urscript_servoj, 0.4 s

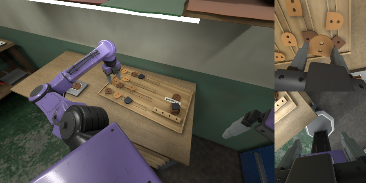R joints 168 25 54 114 5 -97 88, 326 -66 328, 0 0 -100, 0 -100 0, 94. L joints 128 119 65 117 -52 -134 -41, 313 536 98, 1 -1 -100, -100 2 -1, 53. Torso joints 706. Base. Head 50 51. Camera 99 59 596, 41 48 -78, 77 -64 0
servoj([2.9371, 0.4325, 0.9463, 1.9886, 0.0894, -1.6847, 1.5365]) # right
rq_move(0) # right
servoj([2.2364, 2.0694, 1.1334, 2.0429, -0.8994, -2.3326, -0.7074]) # left
rq_move(111) # left
set_torso([0.706])
set_base([0.000, 0.000, 0.0000])
set_head([0.8712, 0.8881])

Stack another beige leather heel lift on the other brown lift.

servoj([2.9368, 0.4322, 0.9462, 1.9922, 0.0857, -1.6801, 1.5361]) # right
servoj([2.0348, 2.2813, 1.3896, 1.9440, -0.9115, -2.3427, -0.1135]) # left
rq_move(138) # left
set_torso([0.707])
set_base([0.000, 0.000, 0.0001])
